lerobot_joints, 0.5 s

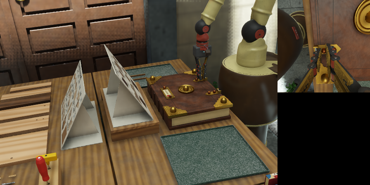R joints 13 -18 41 127 0 29 90, 322 -66 975, 0 0 -100, 98 -21 0, 11. Torso joints 259. Base. Camera 1263 1250 1720, -34 -82 -46, -91 42 -7
{"j1.pos": 12.8, "j2.pos": -17.8, "j3.pos": 41.0, "j4.pos": 127.3, "j5.pos": -0.4, "j6.pos": 29.4, "j7.pos": 89.8, "grip.pos": 8, "t1.pos": 258.7, "forward.pos": 0.0, "left.pos": 0.0, "turn_left.pos": 0.0}

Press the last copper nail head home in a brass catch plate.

{"j1.pos": 12.6, "j2.pos": -17.1, "j3.pos": 41.7, "j4.pos": 127.0, "j5.pos": -0.4, "j6.pos": 28.3, "j7.pos": 89.9, "grip.pos": 0, "t1.pos": 258.6, "forward.pos": -0.1, "left.pos": 0.0, "turn_left.pos": 0.0}
